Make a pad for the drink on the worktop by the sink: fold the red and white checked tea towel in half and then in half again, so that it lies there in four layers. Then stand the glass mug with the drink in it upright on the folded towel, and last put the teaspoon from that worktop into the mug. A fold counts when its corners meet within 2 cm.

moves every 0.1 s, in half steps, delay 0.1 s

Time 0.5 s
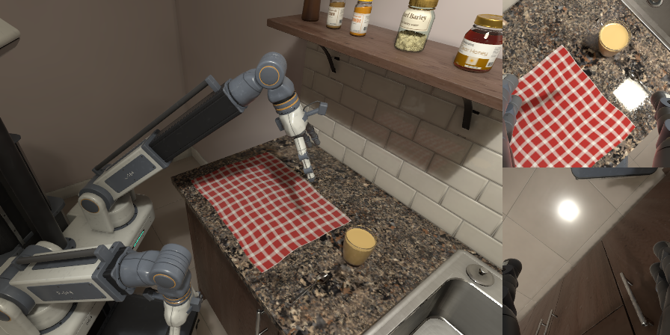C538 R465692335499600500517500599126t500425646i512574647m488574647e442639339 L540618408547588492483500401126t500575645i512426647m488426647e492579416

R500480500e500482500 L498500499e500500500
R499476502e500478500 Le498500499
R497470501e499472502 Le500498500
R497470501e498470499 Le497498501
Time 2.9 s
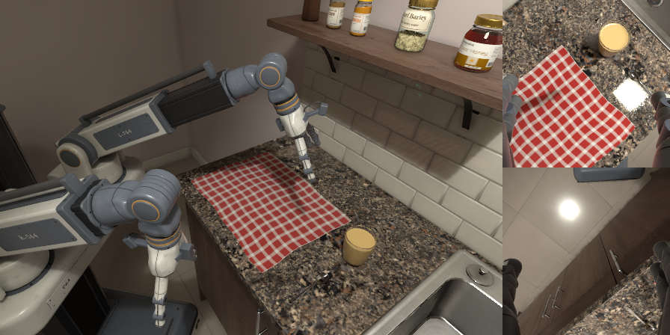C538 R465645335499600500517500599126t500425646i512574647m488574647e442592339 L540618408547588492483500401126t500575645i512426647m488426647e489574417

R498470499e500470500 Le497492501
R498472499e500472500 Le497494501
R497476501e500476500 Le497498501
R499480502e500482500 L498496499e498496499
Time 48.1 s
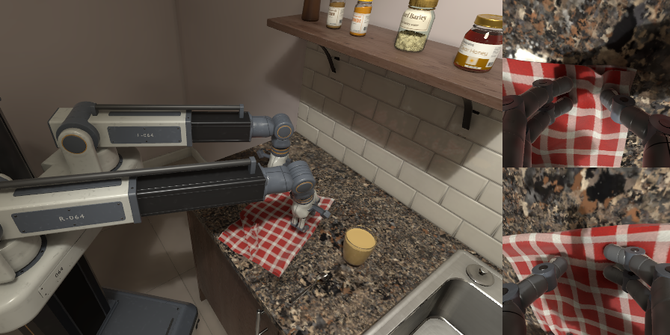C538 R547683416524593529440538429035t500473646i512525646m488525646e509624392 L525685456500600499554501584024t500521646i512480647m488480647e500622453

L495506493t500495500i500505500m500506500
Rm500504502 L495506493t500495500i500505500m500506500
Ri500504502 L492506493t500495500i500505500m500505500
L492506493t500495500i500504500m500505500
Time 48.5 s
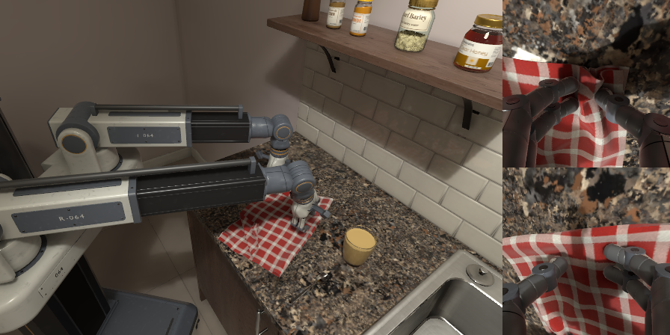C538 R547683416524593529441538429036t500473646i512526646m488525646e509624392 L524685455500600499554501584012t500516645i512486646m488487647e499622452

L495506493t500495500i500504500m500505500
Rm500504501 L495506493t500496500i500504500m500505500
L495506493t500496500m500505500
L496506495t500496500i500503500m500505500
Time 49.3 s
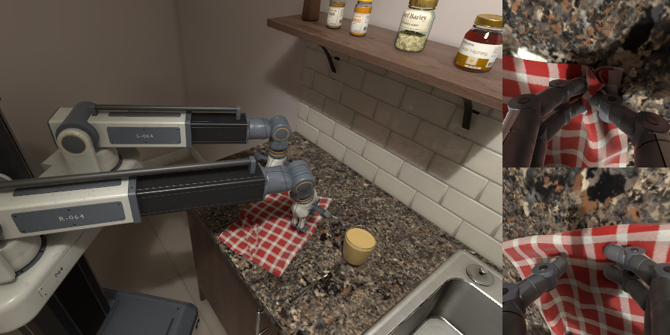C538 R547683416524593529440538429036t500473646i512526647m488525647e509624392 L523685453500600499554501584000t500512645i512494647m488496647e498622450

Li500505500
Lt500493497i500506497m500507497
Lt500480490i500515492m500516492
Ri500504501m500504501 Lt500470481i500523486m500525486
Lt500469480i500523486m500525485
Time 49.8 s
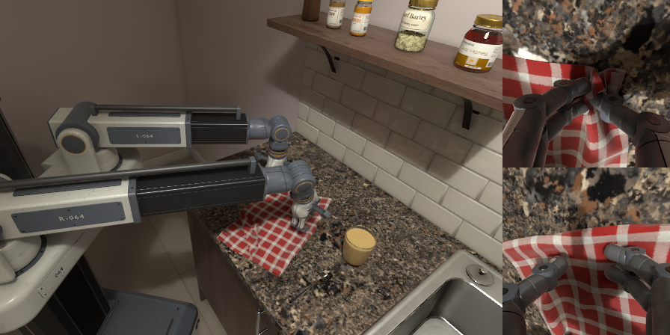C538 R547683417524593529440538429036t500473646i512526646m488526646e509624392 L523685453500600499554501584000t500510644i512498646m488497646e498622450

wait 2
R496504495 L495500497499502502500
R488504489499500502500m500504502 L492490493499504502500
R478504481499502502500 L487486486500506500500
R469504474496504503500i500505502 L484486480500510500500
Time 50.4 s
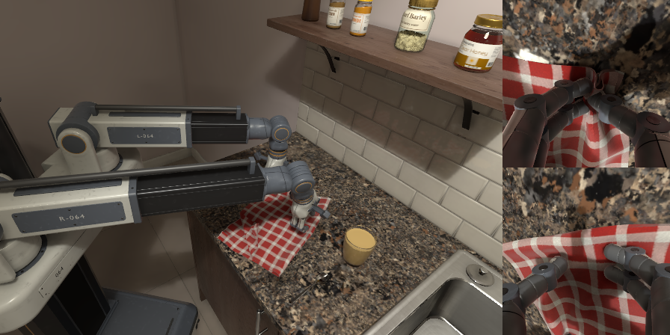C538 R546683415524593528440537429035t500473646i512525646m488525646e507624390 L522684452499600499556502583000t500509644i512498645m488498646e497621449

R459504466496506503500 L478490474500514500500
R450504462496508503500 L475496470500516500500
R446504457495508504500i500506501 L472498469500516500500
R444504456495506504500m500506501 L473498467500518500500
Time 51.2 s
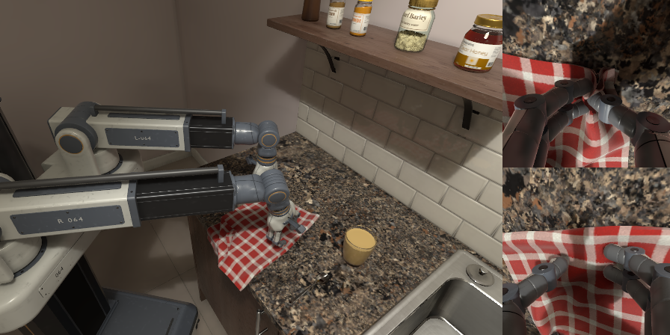C538 R526683399522595521432530434035t500473645i512525646m488525646e487623380 L511683440499600499574501567000t500509644i512498645m488498646e486620438

R441506461495506504500 L473498467500518500500
R443506462495508504500 L473496470499518502500
R449506468497506505500m500507502 L476496473499516502500
R461506476497504505500 L480498478498512499500
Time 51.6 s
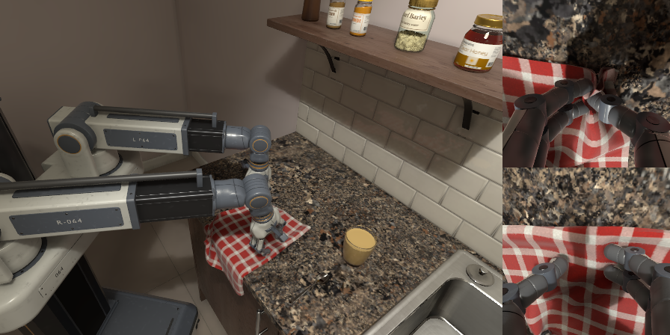C538 R515684391520597517427526436036t500473645i512526647m488526646e477622375 L506683433498600499582502557000t500509644i512498645m488498646e481620433

R476494485498504504500 L487498486498508499500
R496476495
R521466507496502503500
R544464519493502510500i500497499m500497499
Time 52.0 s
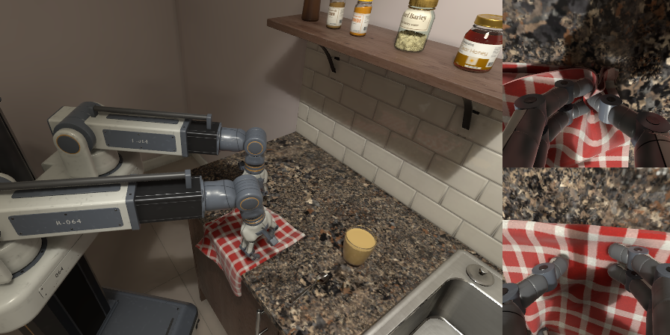C538 R512681389518597515425523438041t500473645i512531648m488531648e478619375 L504683430499600499585502553000t500509644i512498645m488498646e479620432

R564474526486502517500i500495498m500495498
R577484530483502523500
R573492529484504521500i500497499m500497499
R560494524486504517500
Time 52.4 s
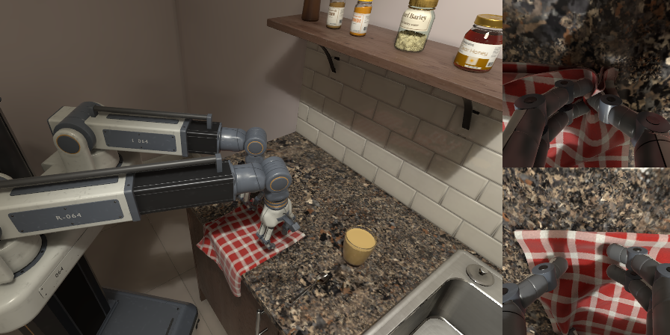C538 R526676395505600505422507437037t500473645i512527646m488527647e501615386 L504683430499600499585502553000t500509644i512498645m488498646e479620432

R535494515490502510500
R512496507
hold
hold
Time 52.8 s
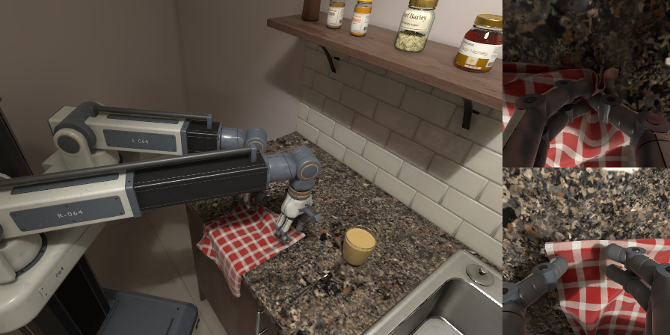C538 R532676397498600499421498438037t500473645i512526646m488527646e509614391 L504683430499600499585502553000t500509644i512498645m488498646e479620432

hold
R496512507500498500500
R492524514
R492528514500498500500
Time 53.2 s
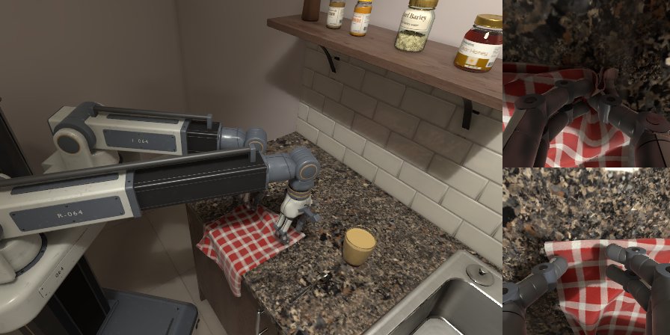C538 R532678398498600499422498438037t500473645i512526646m488527646e509617392 L504683430499600499585502553000t500509644i512498645m488498646e479620432

R495528509
R497524505
R496520503
R496512500
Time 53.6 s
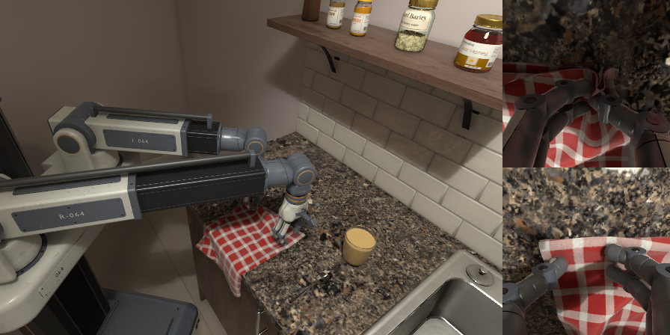C538 R531684400498600498422498437037t500473645i512526646m488527646e508622393 L504683430499600499585502553000t500509644i512498645m488498646e479620432

hold
hold
R496504498t500503500i500497500m500497500
R494506494t500505500i500495500m500495500
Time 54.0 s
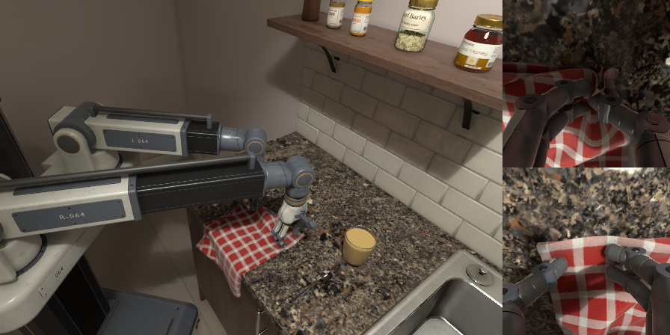C538 R531685400499600499422498437037t500473645i512526646m488527646e508622393 L504683430499600499585502553000t500509644i512498645m488498646e479620432

R492506493
R492506493i500495500m500495500
R492506493t500504500i500495500m500495500
R490506493t500504500
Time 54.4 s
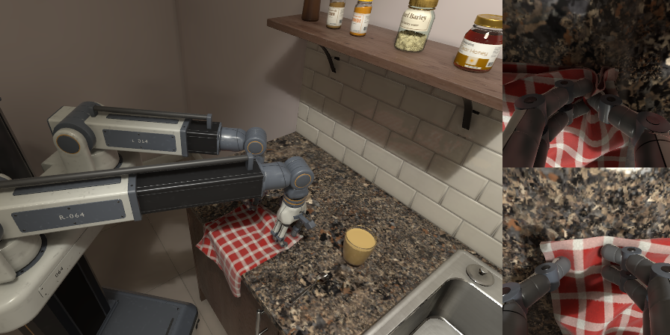C538 R530685399499600499422499437028t500476645i512521646m488521646e507622392 L504683430499600499585502553000t500509644i512498645m488498646e479620432

R490506493t500504500i500495500m500495500
R492506493t500504500i500496500m500496500
R492506493i500496500m500496500
R490506493t500503500i500496500m500496500
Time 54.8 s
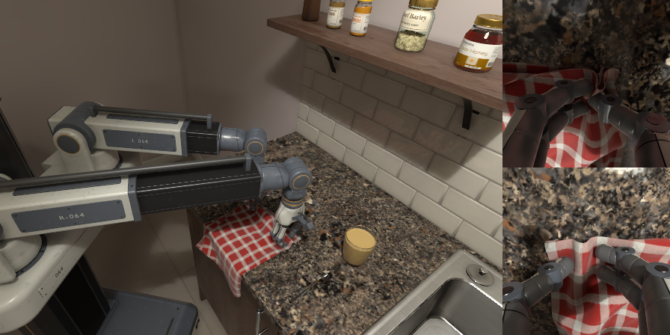C538 R529685398499600499422499437019t500480645i512516646m488516646e506622391 L504683430499600499585502553000t500509644i512498645m488498646e479620432

R490506493t500503501i500496501m500496501
R492506493t500503501i500496501m500496501
R494506494t500503501i500496501m500496501
Rt500504500i500495500m500495500
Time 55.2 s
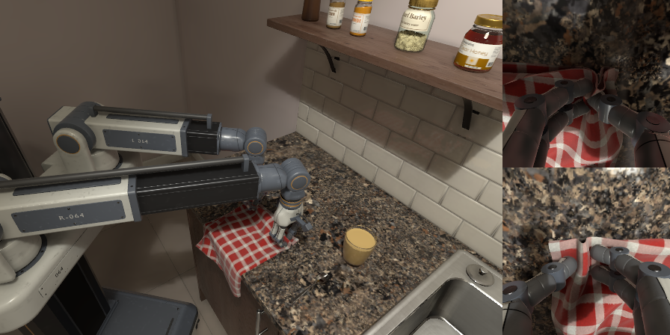C538 R528685397499600499422499437011t500483645i512511647m488511647e505622391 L504683430499600499585502553000t500509644i512498645m488498646e479620432

Rt500504500i500495500m500495500
Rt500504500i500494500m500495500
Rt500504501i500495500m500495500
Rt500499501i500495500m500495500
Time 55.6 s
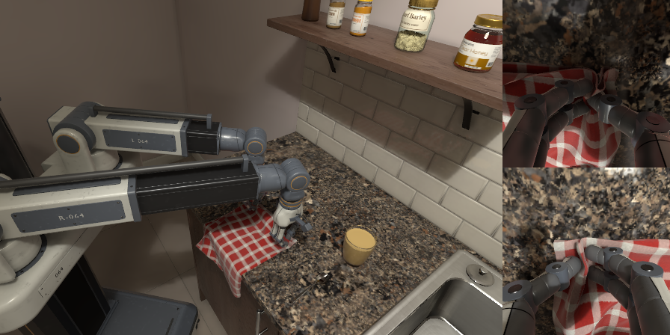C538 R528685397499600499422498437002t500486645i512505647m488506647e505622391 L504683430499600499585502553000t500509644i512498645m488498646e479620432

Rt500499500i500495500m500494500
Rt500511496i500491496m500490496
Rt500524488i500482490m500482490
Rt500535479i500475484m500474484
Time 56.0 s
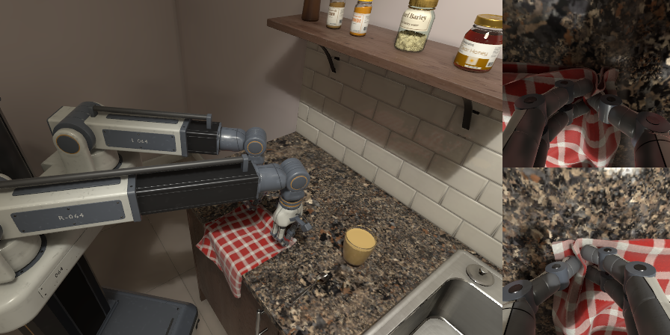C538 R528685397499600499422498437000t500487645i512501647m488502647e505622391 L503683430499600499585502553000t500509644i512498645m488498646e479620432

hold
hold
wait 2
R499494497501500498500 L500492500503500499500
R499480497503500495500 L500484500504500497500
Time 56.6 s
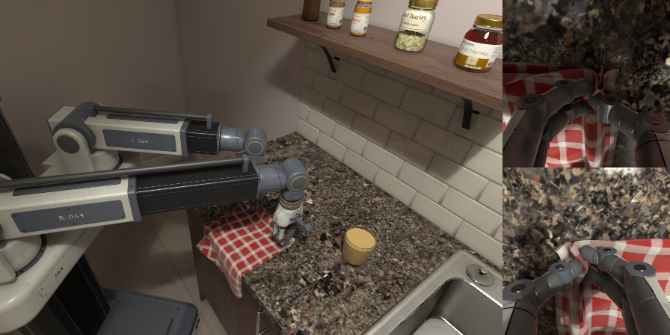C538 R528685397499600499422499437000t500489645i512501646m488501646e504622390 L504683431499600499585501553000t500509644i512498645m488498646e479620432

R498466499504500493500m500477485 L498476499503500495500
R500460500503500495500 L500472500503500495500
R504454502504500493500 L504462502503500495500
R508446502505500491500 L509452505503500495500
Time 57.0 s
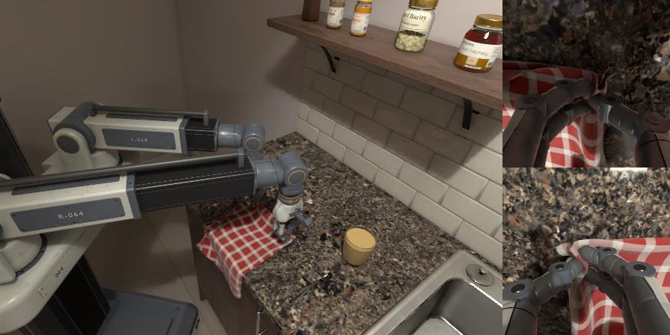C538 R529677397504600502422504437000t500489645i512501646m488501646e502615389 L505677431502600501585497553000t500509644i512498645m488498646e478615431

R513434505506500489500 L514438508504500493500
R519424506507500488500 L522424510507500492500
R526416507507500488500 L528416511507500492500
R531410510508500486500 L532410513505500491500
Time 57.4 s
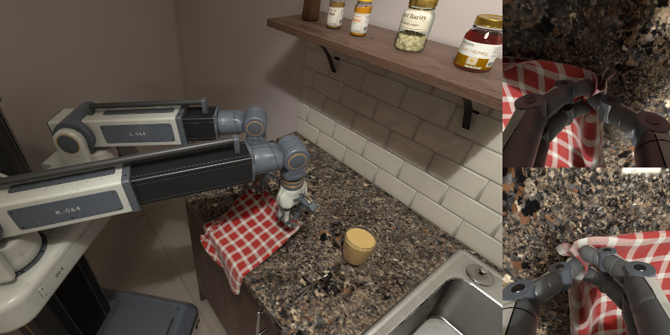C538 R533662399512599506423514438000t500489645i512501646m488501646e502603388 L510662433508600505584491553000t500509644i512498645m488498646e480603431

R534408514506500485500 L534408516505500491500
R534408514506500485500 L536410517507500492500
R534408512508500486500 L536410517507500492500
R533408511509500484500 L536408517505500491500
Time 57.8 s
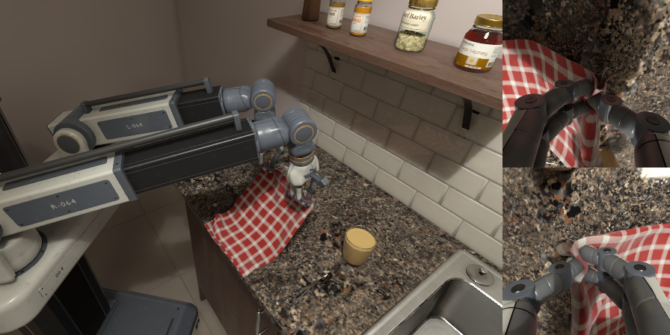C538 R541642402523597511425525439000t500489645i512501646m488501646e504587388 L518642437514599509584484552000t500509644i512498645m488498646e485588432

R531408510507500483500 L533408515505500491500
R527406510507500483500 L529408514507500492500
R521406507508500481500 L524406511506500494500
R514408503508500481500 L516408509504500493500
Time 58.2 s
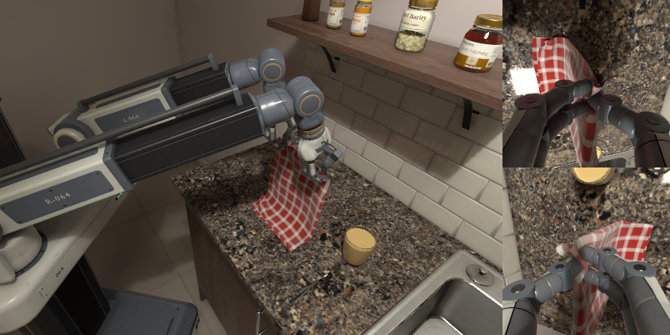C538 R548623404534592516429537440000t500489645i512501646m488501646e504573388 L525622440519597513583477551000t500509644i512498645m488498646e490572433

R508416502506500485500 L508416507504500493500
R502428501506500489500 L503428504503500495500
R498444499505500491500 L500444500503500495500
R498458499504500493500 L498458499
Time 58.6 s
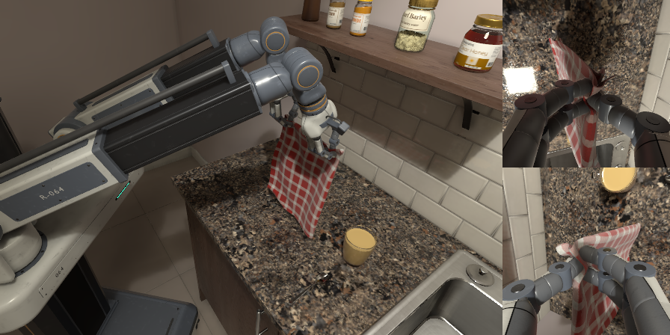C538 R550607405542588520433546442000t500489645i512501646m488501646e501562386 L527607441523596515582472551000t500509644i512498645m488498646e490559432

R498478499 L498476499
R498490499501500498500
hold
hold
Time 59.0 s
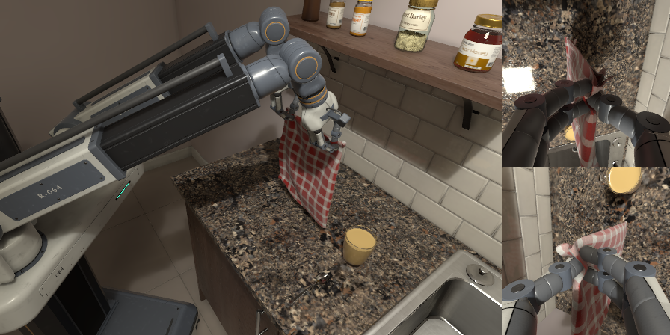C538 R550605405544587521433547442000t500489645i512501646m488501646e500560386 L527604441524596515582472551000t500509644i512498645m488498646e490557432

hold
hold
hold
hold
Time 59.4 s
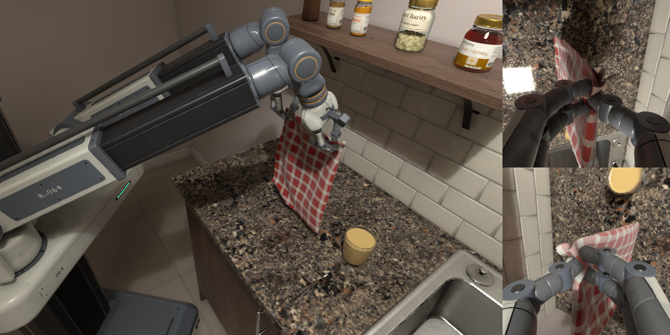C538 R550605405544587521433547442000t500489645i512501646m488501646e500560386 L527605440524596515582472551000t500509644i512498645m488498646e490557432

hold
hold
hold
hold
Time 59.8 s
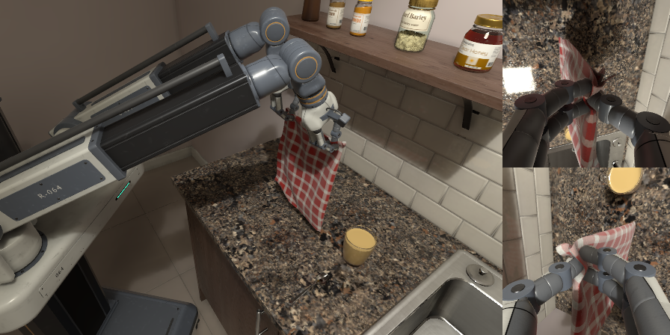C538 R550605405544587521433547442000t500489645i512501646m488501646e500560386 L527605440524596515582472551000t500509644i512498645m488498646e490557432

hold
hold
hold
hold
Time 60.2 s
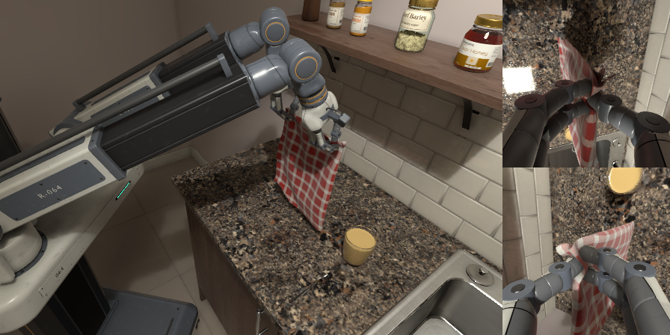C538 R550605405544587521433547442000t500489645i512501646m488501646e500560386 L527605440524596515582472551000t500509644i512498645m488498646e490557432

hold
hold
hold
hold
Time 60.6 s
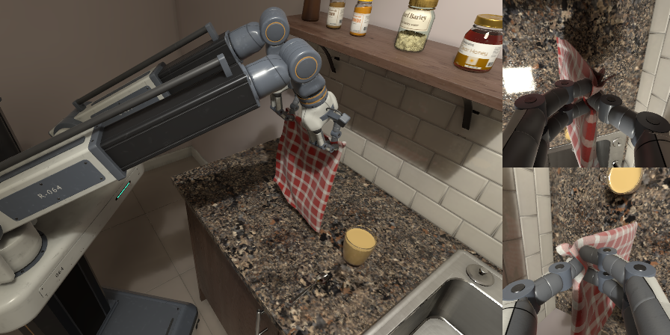C538 R550605405544587521433547442000t500489645i512501646m488501646e500560386 L527605440524596515582472551000t500509644i512498645m488498646e490557432

hold
hold
hold
hold
hold
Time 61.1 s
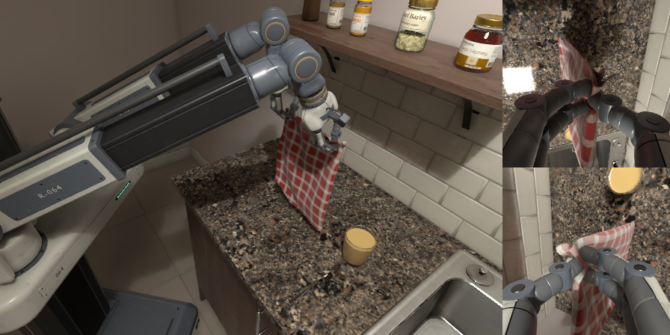C538 R550605405544587521433547442000t500489645i512501646m488501646e500560386 L527605440524596515582472551000t500509644i512498645m488498646e490557432

hold
hold
hold
R491510495499500502500 L490510497
R485522490496500507500 L483522493
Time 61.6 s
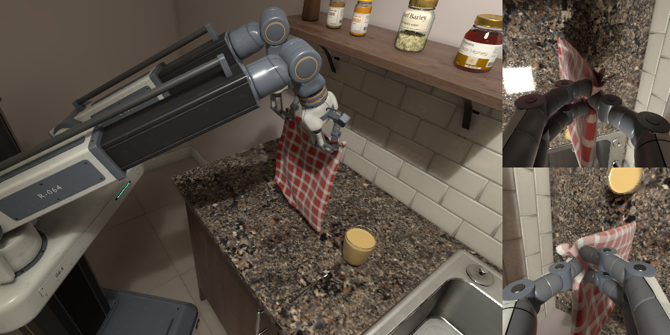C538 R550605405544587521433547442000t500489645i512501646m488501646e500561386 L527605440524596515582472551000t500509644i512498645m488498646e490558432

R479532484496500511500 L475534487499498502500
R474538481495500513500 L470538484498498504500
R467540477495500513500 L464540478498500504500
R460538474496500511500 L459538475498500504500
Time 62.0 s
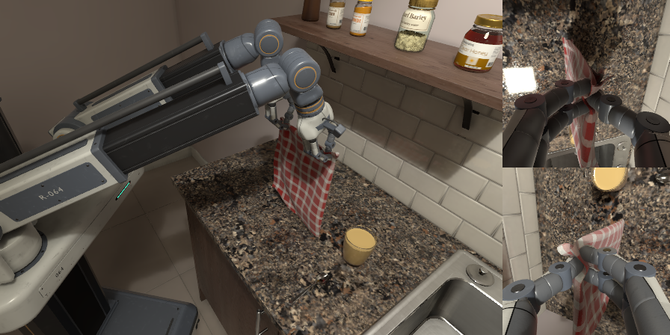C538 R545613402536591518430539441000t500489645i512501646m488501646e499566384 L522613438522596514582474551000t500509644i512498645m488498646e485565430

R455534469496500511500 L454536472497500505500
R454532468494500511500 L450532470
R451530469494500511500 L449530468498500504500
R449526468496500511500 L447526469497500505500
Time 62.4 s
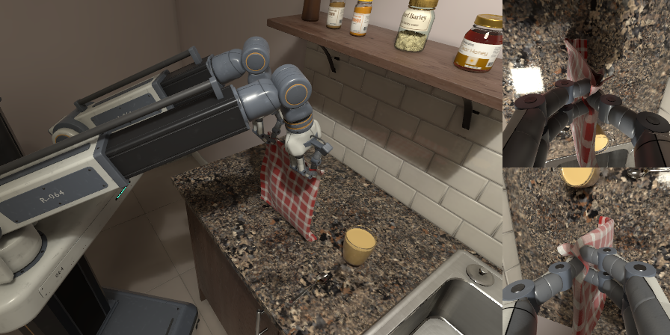C538 R535621395529595515427532439000t500489645i512501646m488501646e494571380 L513621431520597513582476552000t500509644i512498645m488498646e476572425

R450524466497500510500 L447524467
R454520468496500507500 L451522469498500504500
R460516474496500507500 L459516475498500504500
R469510481496500507500 L468510483
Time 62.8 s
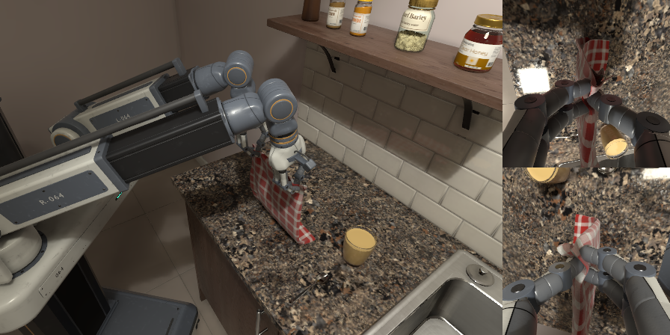C538 R525627389523597512425526439000t500489645i512501646m488501646e487575376 L502627424517598511583480552000t500509644i512498645m488498646e468577421

R483504489 L482506490499500502500
hold
hold
hold
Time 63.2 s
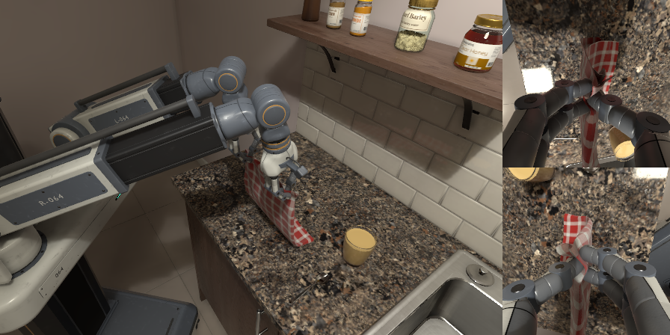C538 R522628387520597511425523438000t500489645i512501646m488501646e486576375 L499628423516598511583481552000t500509644i512498645m488498646e467578420

L497496501
hold
hold
hold
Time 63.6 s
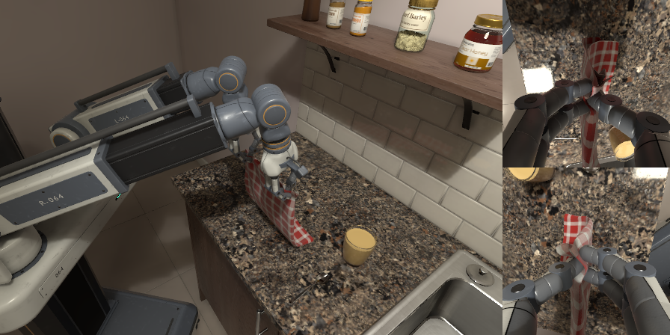C538 R522628387520597511425523438000t500489645i512501646m488501646e487576375 L499628423516598511583481552000t500509644i512498645m488498646e467578420

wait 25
R507488504501498498500 L504486505497498501500
R518476510501494494500 L511474506495494502500
R528462515502492492500 L519464508493492501500
R535454519502490492500 L524456511491490500500
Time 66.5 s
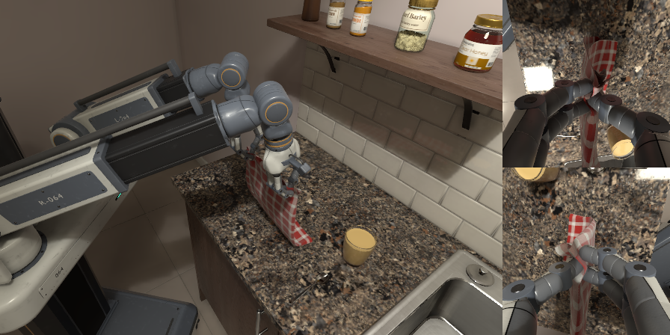C538 R525625388523597512427525436000t500489645i512501646m488501646e489572376 L501625423515598508582483555000t500509644i512498645m488498646e470574422

R542450523501486489500 L527450510488486500500
R546448525500482487500 L527448505486482501500
R548450524498476483500 L523450499486476501500
R547456523497472480500 L519454494487470500500
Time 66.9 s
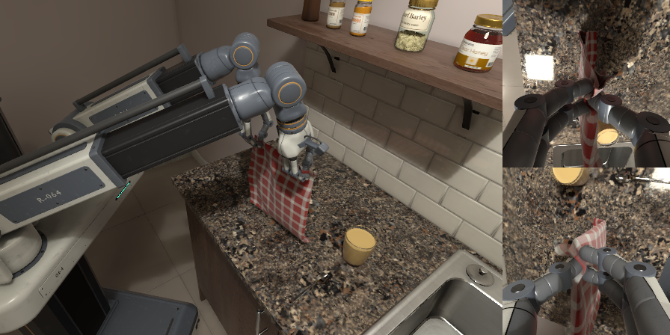C538 R535615393529594516437531429000t500489645i512501646m488501646e495564379 L507615425514599501575489565000t500509644i512498645m488498646e477564427

R543460521497470480500 L516460488487468500500
R538464518496468482500 L510466482486468501500
R530472512495468484500 L502472476486466501500
R519478506494468485500 L495478468486466501500
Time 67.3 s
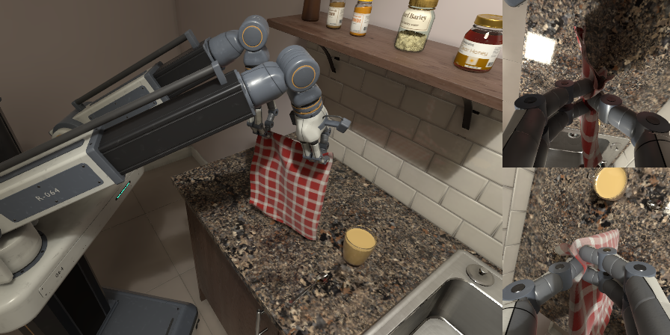C538 R545607398537591521460535415000t500489645i512501646m488501646e500560380 L511607422514599494557497582000t500509644i512498645m488498646e480558427

R509484500493468487500 L490484460486468504500
R503488499492468489500 L485488456486468504500
R500492500492468489500 L484490455486466504500
R499494502494470490500 L484492455486466504500
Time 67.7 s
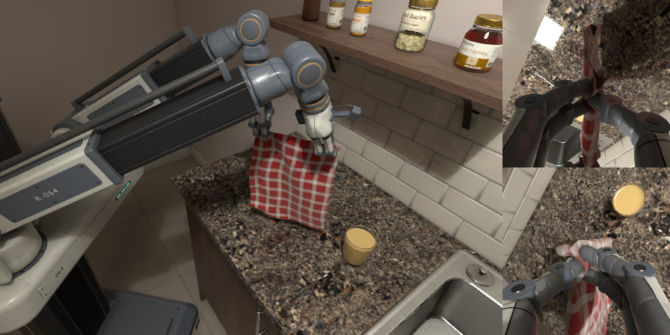C538 R547604399539589525485533407000t500489645i512501646m488501646e501559378 L509604413514598488535506594000t500509644i512498645m488498646e478556422

R496496503493470492500 L485494456487468507500
R495496504493468492500 L486496458486468508500
R494496506493468492500 L490498460485468510500
R492496507495468493500 L491498463485468510500
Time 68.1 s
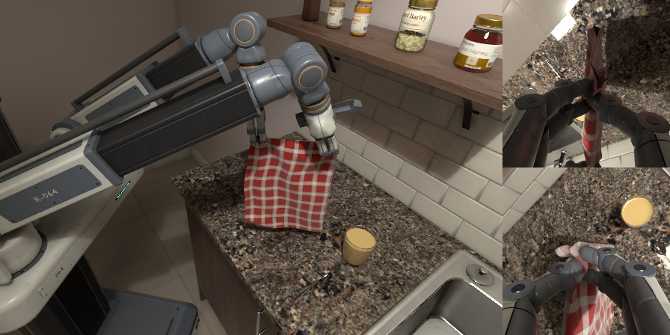C538 R547604400538587530509528405000t500489645i512501646m488501645e501559377 L506604403512598482510517598000t500509644i512498645m488498646e477556418

R491498509495468493500 L492498464487468511500
R493498510497470494500 L494498465484470512500
R492498511498470495500 L498498467483470514500
R491498513499470493500 L498498470483470514500
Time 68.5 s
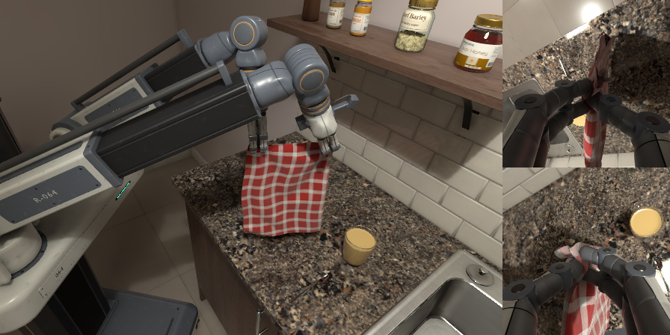C538 R546604402535587536532524409000t500489645i512501646m488501645e502560375 L505604395509596474485527595000t500509644i512498645m488498646e479557416

R490498510499472493500 L499498472485474510500
R491498509500476496500 L500498479488478509500
R494498506501486498500 L498498487493488505500
L497498496
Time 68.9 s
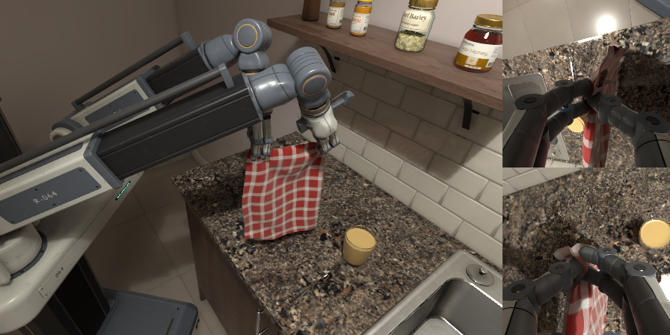C538 R544604404531585542550523417000t500489645i512501646m488501645e502561374 L506604390507594467466533588000t500509644i512498645m488498646e480558415

R497496501
hold
hold
hold
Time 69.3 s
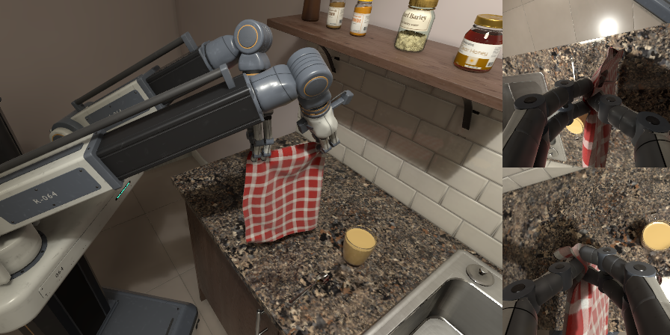C538 R544604404531585542551523417000t500489645i512501646m488501645e502561374 L506604390507594466466534588000t500509644i512498645m488498646e480558415

R497496501
R496496503
hold
hold
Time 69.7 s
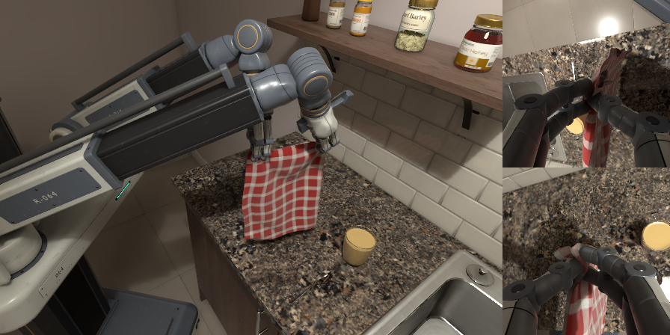C538 R544604404531585542551523417000t500489645i512501646m488501645e502560374 L506604390507594466466534588000t500509644i512498645m488498646e480558415

hold
hold
hold
hold
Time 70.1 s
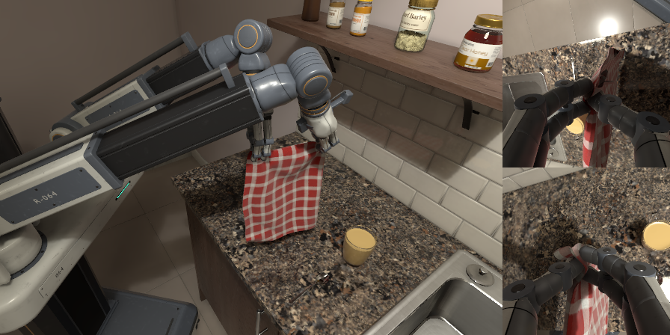C538 R544604404531585542551523417000t500489645i512501646m488501645e502560374 L506604390507594466466534588000t500509644i512498645m488498646e480558415

hold
hold
hold
hold
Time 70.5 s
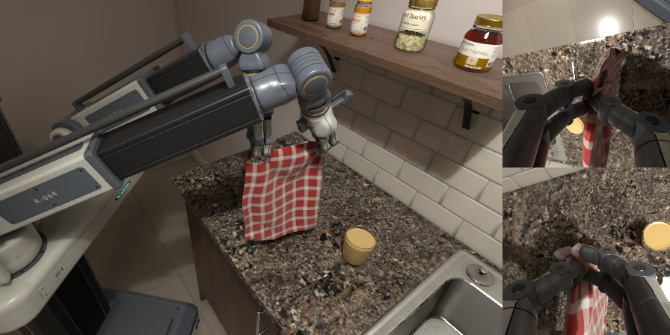C538 R544604404531585542551523417000t500489645i512501646m488501645e502560374 L506604390507594466466534588000t500509644i512498645m488498646e480558415

hold
hold
hold
R495510509499500502500 L493510508502500501500
R492526519500498504500 L490526518505500503500
